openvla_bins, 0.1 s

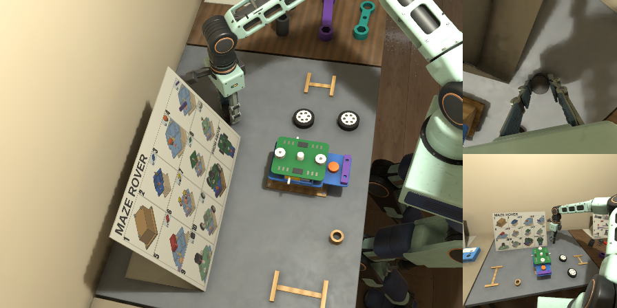R -4 -118 1380, 8 52 85, -50 -71 49, 41. Base. Camera 1140, -8 -52 -85

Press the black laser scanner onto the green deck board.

128 125 123 128 128 128 56 128 128 128
